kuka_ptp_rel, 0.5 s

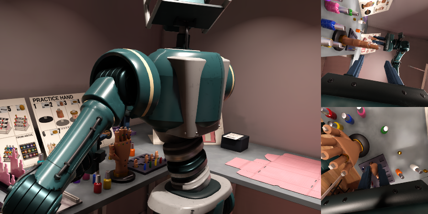R joints 102 46 -113 114 -88 74 -13, 411 -186 176, 0 0 -100, 98 -19 0, 19. L joints -12 52 -37 130 137 -16 -19, 291 43 183, 38 -93 0, 0 0 100, 56. Torso joints 452. Base. Camera -479 772 527, 58 -79 -18, -79 -60 7

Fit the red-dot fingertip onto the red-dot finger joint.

R: PTP_REL {A1 -0.08, A2 -15.40, A3 4.39, A4 -3.88, A5 3.58, A6 1.23, A7 11.60}
R: GRIP(9.0)
L: PTP_REL {A1 -0.28, A2 -0.47, A3 0.06, A4 -0.53, A5 -0.10, A6 -0.41, A7 -0.42}
SET_torso({t1 3.3})
